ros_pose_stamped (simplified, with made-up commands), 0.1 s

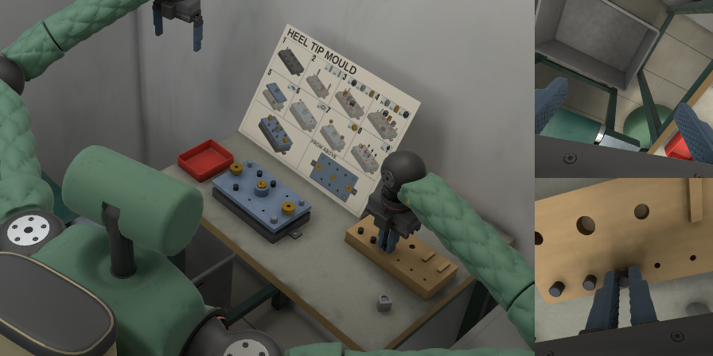R 585 -266 55, 0 0 -100, -25 -97 0, 12. L 797 452 189, 0 0 -100, 0 -100 0, 110. Camera -594 -631 1283, 65 37 -66, 54 -84 6
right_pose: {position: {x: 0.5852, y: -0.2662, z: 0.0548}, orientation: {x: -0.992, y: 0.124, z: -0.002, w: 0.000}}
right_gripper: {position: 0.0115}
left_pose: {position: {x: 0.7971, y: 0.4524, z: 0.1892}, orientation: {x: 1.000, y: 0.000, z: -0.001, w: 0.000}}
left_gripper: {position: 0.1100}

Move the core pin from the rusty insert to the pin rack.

right_pose: {position: {x: 0.5852, y: -0.2654, z: 0.0506}, orientation: {x: -0.992, y: 0.124, z: -0.001, w: 0.000}}
right_gripper: {position: 0.0000}
left_pose: {position: {x: 0.7973, y: 0.4524, z: 0.1892}, orientation: {x: 1.000, y: 0.000, z: -0.001, w: 0.000}}
